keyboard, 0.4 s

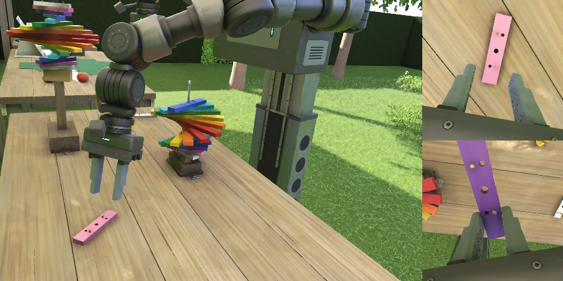R -188 144 1061, 0 100 0, -73 -1 68, 23. L -181 353 594, -9 97 -24, -94 0 35, 42. Base. Camera 427, 3 36 93, 100 -9 0

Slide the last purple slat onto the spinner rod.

R> d73 r5 s82 q15 x23 L> a2 f7 s5 q1
